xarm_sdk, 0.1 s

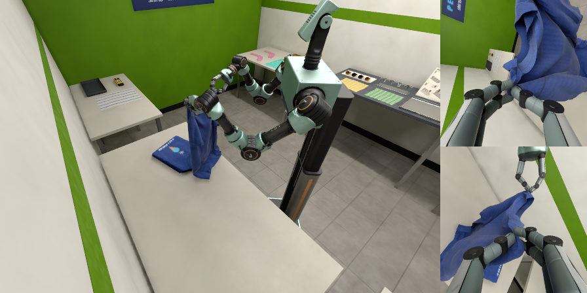R 507 -134 1366, 59 66 -47, 64 -3 76, 0, tips 0 -5 142, 12 7 144, -12 8 144. L 611 59 1366, 51 -68 -53, -51 26 -82, 0, tips 0 4 141, 12 -8 145, -12 -6 144. Base. Camera 375 940 1895, 7 -74 -67, -100 -9 0
right.set_servo_cartesian([506.7, -134.4, 1366.3, 121.7, -26.2, 123.2])
right.set_gripper_position(0)
right.move_thumb(0.0, -4.6, 141.6)
right.move_index(11.5, 7.2, 144.4)
right.move_middle(-11.5, 7.9, 144.4)
left.set_servo_cartesian([610.7, 58.7, 1366.3, -123.0, -12.4, -135.2])
left.set_gripper_position(0)
left.move_thumb(0.0, 4.2, 141.3)
left.move_index(11.5, -8.1, 145.1)
left.move_middle(-11.5, -6.5, 144.1)
base.move(0.0, 0.0, 0.0)

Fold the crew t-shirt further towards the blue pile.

right.set_servo_cartesian([506.4, -134.2, 1366.6, 121.6, -26.1, 123.2])
right.move_thumb(0.0, 15.2, 129.4)
right.move_index(11.5, -10.6, 135.8)
right.move_middle(-11.5, -8.8, 136.1)
left.set_servo_cartesian([610.4, 58.9, 1366.6, -122.9, -12.3, -135.2])
left.move_thumb(0.0, -15.1, 129.4)
left.move_index(11.5, 10.7, 135.7)
left.move_middle(-11.5, 10.1, 135.7)
base.move(0.0, -0.1, 0.0)
